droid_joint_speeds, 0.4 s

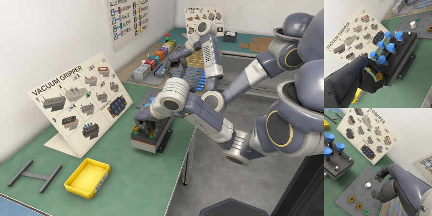R joints -21 50 45 111 -14 -115 -43, 490 -248 993, 0 0 -100, 98 21 1, 32, tips 15 23 124, 24 70 125, 7 70 126, -10 40 66, -21 39 60. L joints -58 38 57 117 -17 -103 -34, 453 92 934, 0 0 -100, -92 39 0, 18, tips 15 -30 124, 24 -63 125, 6 -63 125, -10 -40 63, -21 -40 56. Torso joints 555. Base. Camera 210 572 1411, 32 -75 -57, -92 -40 0

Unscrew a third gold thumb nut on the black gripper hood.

[0.00, 0.00, 0.00, 0.00, 0.00, 0.01, 0.00, 0.66, 0.000, 0.000, 0.000, 0.000, 0.000, 0.000, 0.000, 0.000, 0.000, 0.000, 0.000, 0.000, 0.000, 0.000, 0.000, -0.58, 0.06, -0.12, -0.20, -1.52, 0.34, 2.01, 0.97, 0.000, 0.000, 0.000, 0.000, 0.000, 0.000, 0.000, 0.000, 0.000, 0.000, 0.000, -0.007, 0.002, -0.003, -0.004, 0.001, 0.000, 0.000, 0.000]
